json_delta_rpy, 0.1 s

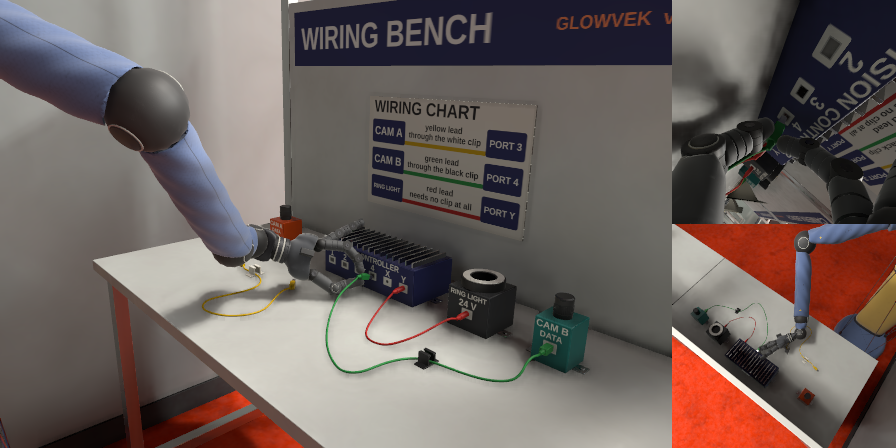R 912 -553 53, 78 -53 -32, 53 29 80, 65, tips 0 -23 178, 15 127 155, -15 3 170. Base. Camera 87 -1428 518, 63 73 -28, 76 -65 1

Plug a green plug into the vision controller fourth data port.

{"arm": {"position": {"x": 0.7, "y": -0.1, "z": -0.1}, "grip": 0.33}}
